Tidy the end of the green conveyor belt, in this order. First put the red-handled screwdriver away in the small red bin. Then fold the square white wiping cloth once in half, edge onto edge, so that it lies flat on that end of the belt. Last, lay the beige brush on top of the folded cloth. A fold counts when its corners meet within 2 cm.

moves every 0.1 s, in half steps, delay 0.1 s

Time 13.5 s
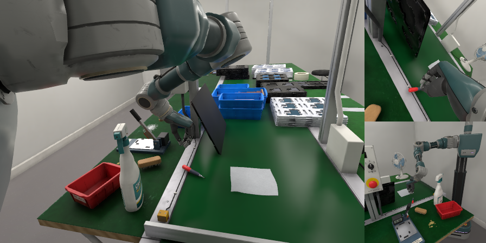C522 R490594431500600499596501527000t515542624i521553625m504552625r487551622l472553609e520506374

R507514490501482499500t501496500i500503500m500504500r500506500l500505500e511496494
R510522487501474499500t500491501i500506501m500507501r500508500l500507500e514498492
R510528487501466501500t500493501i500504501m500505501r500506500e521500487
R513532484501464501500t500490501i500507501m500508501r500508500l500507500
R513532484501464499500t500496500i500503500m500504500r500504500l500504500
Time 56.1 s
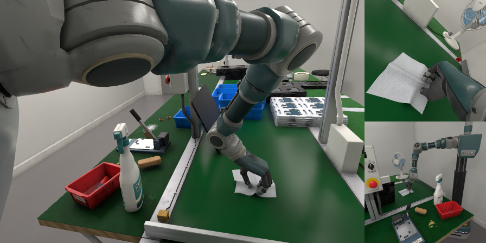C522 R548621396501600500598499482012t516537622i521562624m504564624r488561622l472563609e544507355

Ri500497500l500498500
Rt500502500m500498500r500498500
R497504500i500497500l500498500
Rm500498500r500498500
R496504499t500502500i500497500r500498500l500498500
Rt500501500
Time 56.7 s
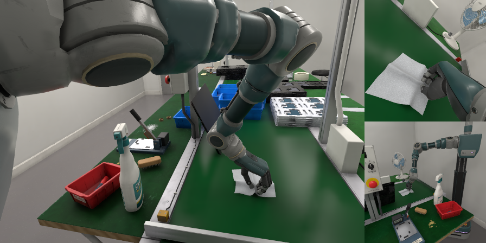C522 R548621396501600500598499482006t516539622i521559624m504561624r488558622l472560609e544507355

Rt500499500i500498500r500498500l500498500
Rt499498501i500499500
Rt499497501
R499498499500500500500t499497501m500500501
R497490500t500495501i500502501m500502501r500503500l500503500
R496480504499500499500t500495501m500501501r500505500l500505500
R497480517t500489501i500509500m500507500r500508500l500511500
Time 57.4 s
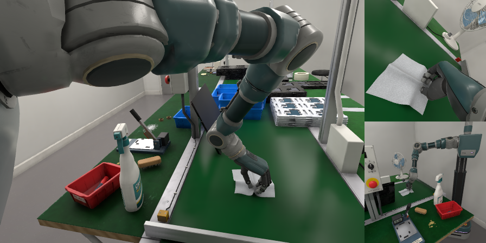C522 R548620396501600500598498482011t515535624i521560625m504562625r488557622l472559609e544507355

R500486531t500488501i500511500m500509500r500513500l500510500
R503494540500498500500t500490500r500510500l500510500
R503500540r500508500l500506500
R503508528r500503500
R500514514
